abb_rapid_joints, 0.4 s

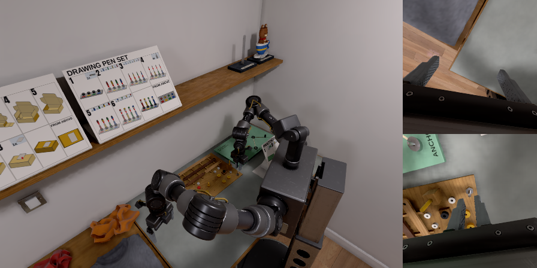R joints 105 37 -115 137 -70 -3 114, 375 -248 84, -1 0 -100, -96 29 1, 18. L joints -22 138 21 108 -65 38 136, 447 448 310, 0 0 -100, 0 -100 0, 110. Torso joints 675. Base. Camera 7 826 1201, 42 -69 -59, -87 -49 -4
T_ROB_R: MoveAbsJ [105.0,37.3,-115.5,137.4,-70.3,-3.2,114.0], vmax, fine, tool0;
T_ROB_R: g_MoveTo 18.2;
T_ROB_L: MoveAbsJ [-21.7,138.3,20.6,108.2,-64.5,38.3,135.5], vmax, fine, tool0;
T_ROB_L: g_MoveTo 110.0;
Set_torso [674.9];
Set_base [0.0,0.0,0.0];

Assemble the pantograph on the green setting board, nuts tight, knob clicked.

T_ROB_R: MoveAbsJ [104.1,37.2,-115.7,137.3,-70.2,-4.6,113.8], vmax, fine, tool0;
Set_base [-0.1,0.0,0.0];
